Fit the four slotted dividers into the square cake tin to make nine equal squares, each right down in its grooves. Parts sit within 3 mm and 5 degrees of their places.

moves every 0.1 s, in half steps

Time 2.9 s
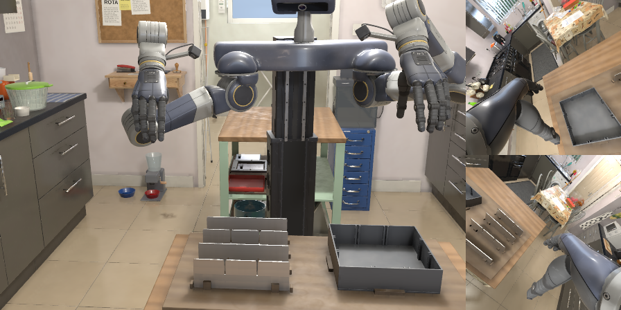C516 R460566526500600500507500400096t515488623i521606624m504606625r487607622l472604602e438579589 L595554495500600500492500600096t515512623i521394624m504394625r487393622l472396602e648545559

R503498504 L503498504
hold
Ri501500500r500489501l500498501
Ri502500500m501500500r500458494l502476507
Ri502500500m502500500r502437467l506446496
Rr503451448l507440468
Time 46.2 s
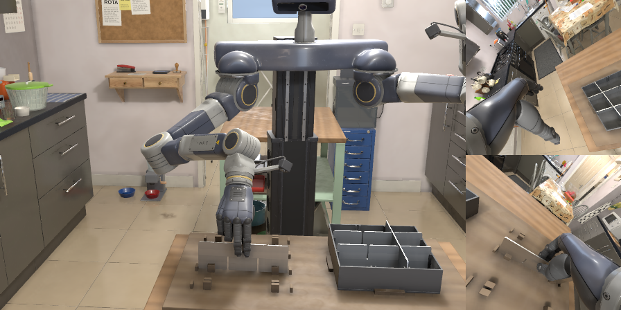C516 R508624489499600492488492401000t515540624i523552626m506553625r490540560l479539555e454594572 L632554498500600500492500600096t515512623i521394624m504394625r487393622l472396602e667551574

R500456502498498500500m500495498r500501497l500501498
R500438502498490500500
R501424504500478500500e484458491
R507424503500468500500r499501498l500501498e484454491
R517432503500464500500
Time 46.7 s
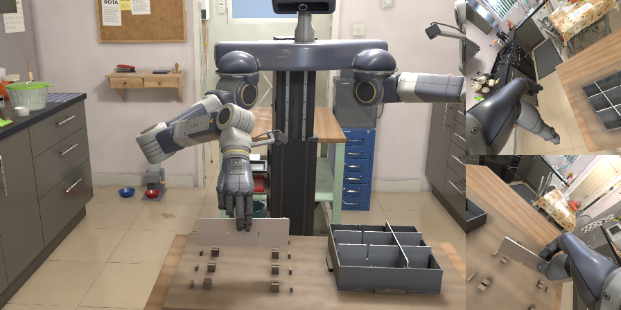C516 R509607489500600491504491400000t515540624i523552626m506553625r490541557l479541552e451585570 L632554498500600500492500600096t515512623i521394624m504394625r487393622l472396602e667551574

R531452505500464500500
R546470506500462500500
R558486506500462500500
R564494505498462500500
R566498507498462500500e520496476
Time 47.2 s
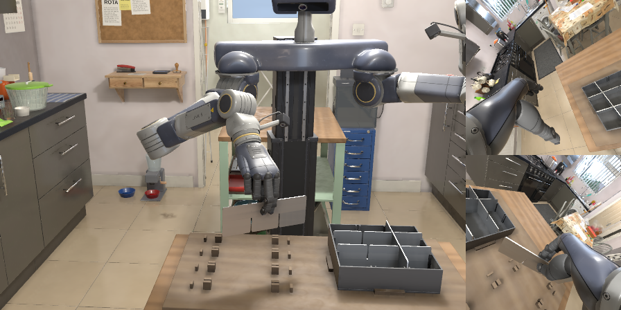C516 R520600490503600491535491407000t515540624i523552626m506553625r490542556l478541551e454582565 L632554498500600500492500600096t515512623i521394624m504394625r487393622l472396602e667551574

R566500507498462500500e522494476
R566500509498462500500e528496473
R566498509498464500500e530498473
R566498507498464500500e533496470
R566498507498462500500
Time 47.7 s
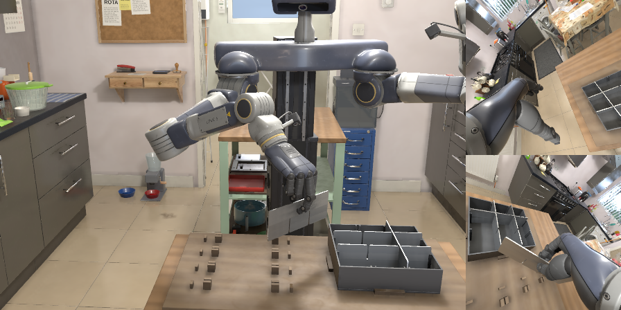C516 R538600491505600491566490425000t515540624i523552626m506553625r490542556l478541551e461580558 L632554498500600500492500600096t515512623i521394624m504394625r487393622l472396602e667551574

R566498507498462500500
R566498507498462500500
R564498507500462500500
R564498507500464500500
R566498507498464500500e552488471
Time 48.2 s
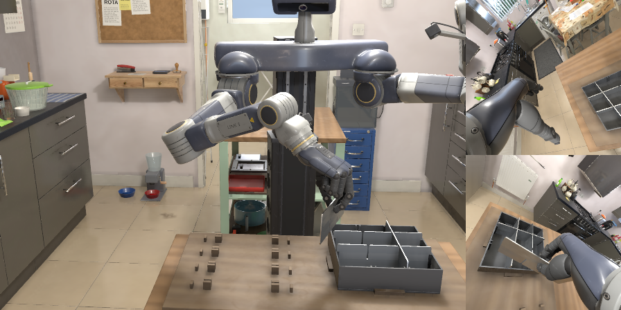C516 R559600493507600493590491457000t515540624i523552626m506553625r490542556l478541551e474579550 L632554498500600500492500600096t515512623i521394624m504394625r487393622l472396602e667551574

R564498507498464500500e554486472
R560500508498466500500e557490476
R554504507498468500500
R539510505498476500500
R523516504498486500500
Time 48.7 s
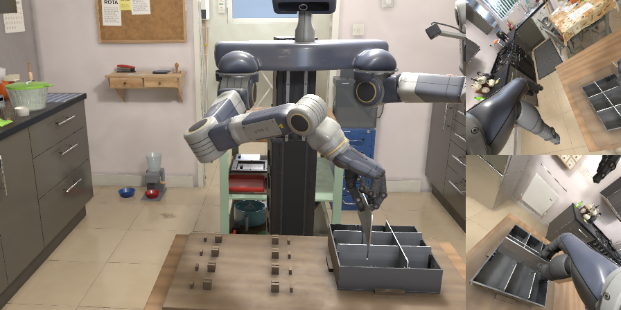C516 R575602494508600494599491486000t515540624i523552626m506553625r490542556l478541551e487577544 L633554498500600500493500600096t515512623i521394624m504394625r487393622l472396602e668551574

R509514503
R500510502500498498500
hold
R499500504500500500500
hold
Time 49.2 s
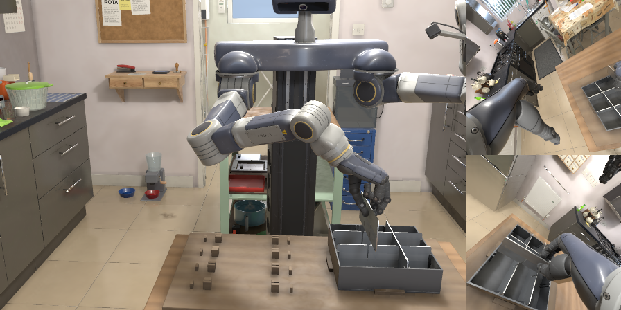C516 R576604494509599494599491489000t515540624i523552626m506553625r490542556l478541551e489579544 L633554498500600500492500600096t515512623i521394624m504394625r487393622l472396602e668551574

hold
R498498502
hold
hold
hold
hold
R496498503
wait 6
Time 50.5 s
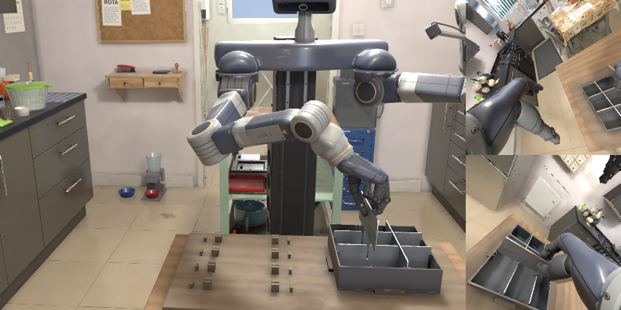C516 R576604494508599494599491489000t515540624i523552626m506553625r490542556l478541551e488579544 L633554498500600500492500600096t515512623i521394624m504394625r487393622l472396602e668551574

R496502503502500498500
R494506503
R494512503502500498500
R498516502
R498520502
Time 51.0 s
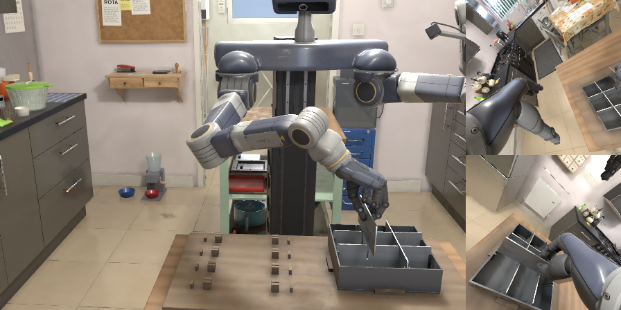C516 R575607494510599495599490489000t515540624i523552626m506553625r490542556l478541551e488581545 L633554498500600500492500600096t515512623i521394624m504394625r487393622l472396602e668551574

R499520504
R498518502
R498512502
R499508506
R500504510
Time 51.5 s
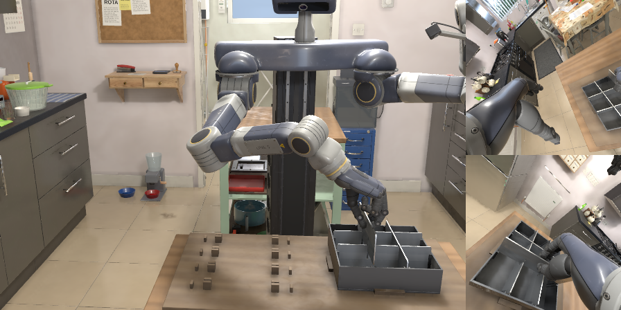C516 R576611495510599495599490489000t515540624i523552626m506553625r490542556l478541551e488584546 L633554498500600500492500600096t515512623i521394624m504394625r487393622l472396602e668551574

R497502507502500500500
R496504503506500499500
R498510500506500499500t503510497r500501500l500501500
R500512500506500499500
R500512500e506498497
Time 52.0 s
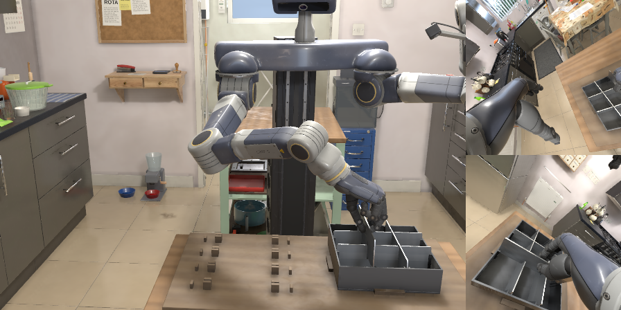C516 R575614494511599500599489488000t515540624i523552626m506553625r490542556l478542551e489585546 L633554498500600500492500600096t515512623i521394624m504394625r487393622l472396602e668551574

R500512500
hold
R498500502
hold
hold
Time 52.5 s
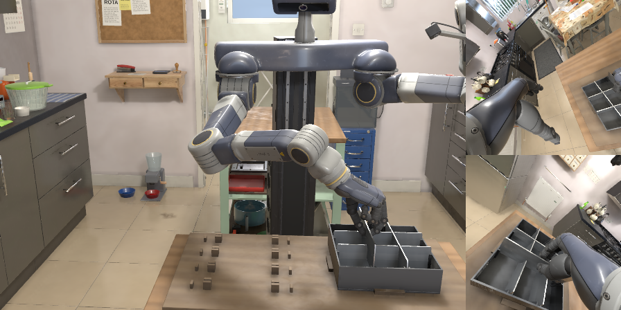C516 R575616494510599500599490488000t515540624i523552626m506553625r490543556l478542551e489585546 L633554498500600500492500600096t515512623i521394624m504394625r487393622l472396602e667551574

R498512502
R498526502
R498532502
R498530502
R496522503
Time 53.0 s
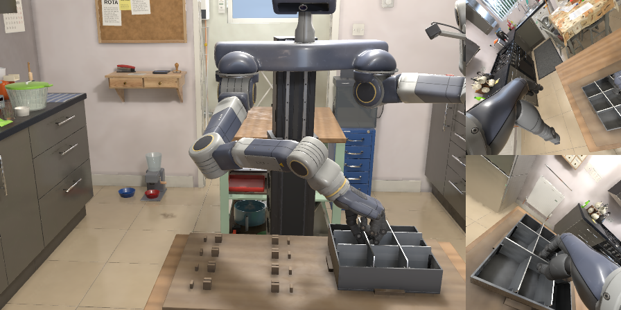C516 R575622494511599500599489488000t515539624i523552626m506553625r490543556l478542551e489588547 L633554498500600500492500600096t515512623i521394624m504394625r487393622l472396602e667551574

R498514502
R498506502
hold
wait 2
R498504502t501505498i500497499m500498499
Rt499500500i500499500m500499500
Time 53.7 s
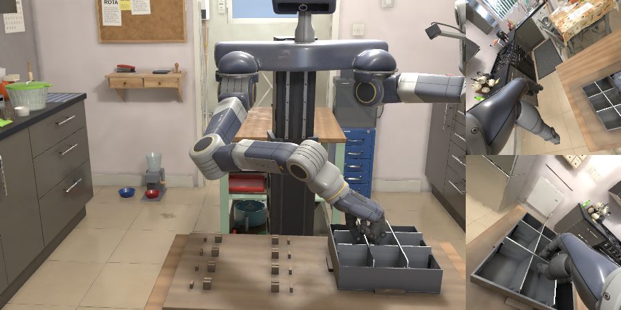C516 R575624494511599500599489488000t515539624i523552626m506553625r490543556l478542551e489589547 L633554498500600500492500600096t515512623i521394624m504394625r487393622l472396602e667551574

Rt500498500i500502500m500502500
R498500502t500497500i500503500m500503500
R498494502t500497500i500504500m500504500
R498488502t500493500i499510500m500508500r500499502l500499501
R498476502t500485500i500517500m500515500r500497503l501498505
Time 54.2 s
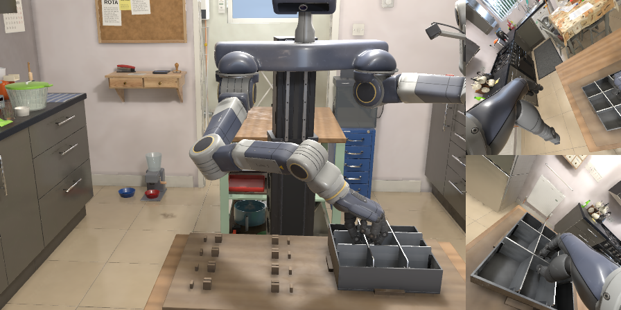C516 R575624494510599500599490488005t515536624i523556626m506557625r490543556l478542551e489589547 L633554498500600500492500600096t515512623i521394624m504394625r487393622l472396602e667551574

R498462502t500485500i500517500m500516500r500498506l500499503
R499442506500504500500r500499504l501499505e496468489
R502430512500510500500l501499504e490464490
R505440519500520500500m500502500r500500502e485474495
R511458529500530500500r500500502l500499502
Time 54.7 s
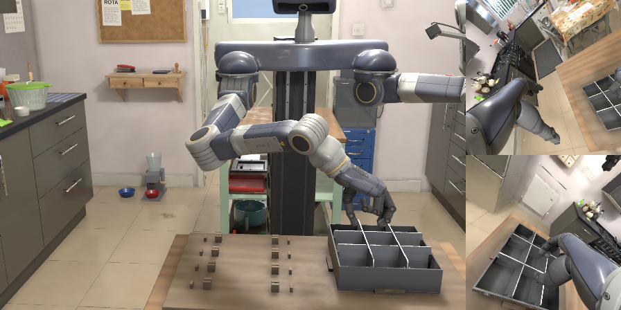C516 R576610495510599499598490483039t515520624i523574626m506574625r490540562l479540558e487582545 L633554498500600500492500600096t515512623i521394624m504394625r487393622l472396602e667551574

R512472532500534500500r500500502
R512478532500536500500r500500502l500500501
R512480532500536500500r500500502
R514480532500534500500
R514480532500534500500e503478493
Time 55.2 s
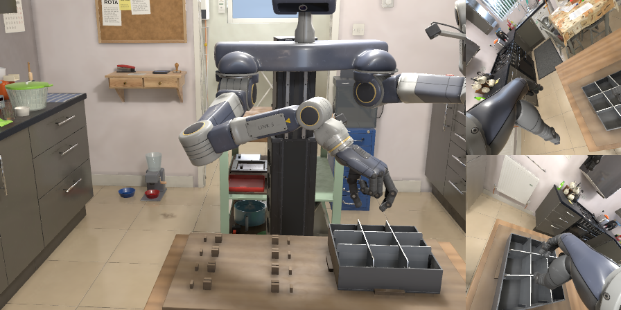C516 R580603504509599495586490449040t515519624i523574626m506575625r490540566l478539559e483579546 L633554498500600500492500600096t515512623i521394624m504394625r487393622l472396602e667551574

R514480532500534500500e510472490
R512480532500534500500
R512480532500534500500
R511480531500534500500
R511482529500532500500
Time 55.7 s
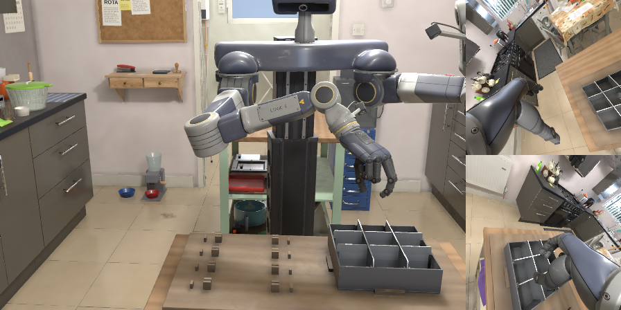C516 R583598512507599493567490427040t515519624i523574626m506575625r490540566l478539559e487573543 L633554498500600500492500600096t515512623i521394624m504394625r487393622l472396602e667551574

R508486525500526500500
R507488517500518500500
R502492512500510500500
R499496506500506500500
hold
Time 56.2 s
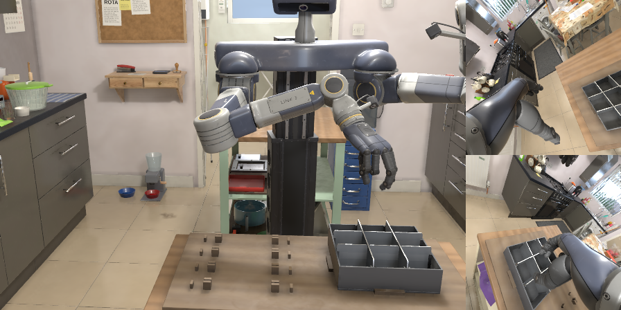C516 R585595516506599491552489415040t515519624i523574626m506575625r490540566l478539559e492570541 L633554498500600500492500600096t515512623i521394624m504394625r487393622l472396602e667551574

hold
hold
hold
hold
hold
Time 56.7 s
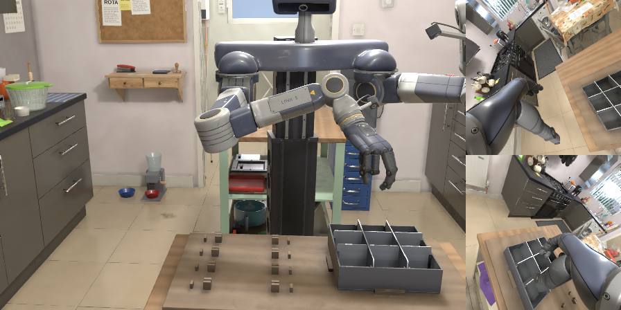C516 R585595516506599491552489415040t515519624i523574626m506575625r490540566l478539559e493570541 L633554498500600500492500600096t515512623i521394624m504394625r487393622l472396602e667551574

hold
hold
hold
hold
hold
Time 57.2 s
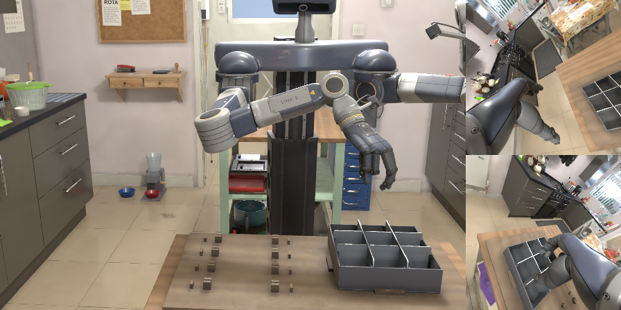C516 R585595516506599491552489415040t515519624i523574626m506575625r490540566l478539559e493570541 L633554498500600500492500600096t515512623i521394624m504394625r487393622l472396602e667551574

done
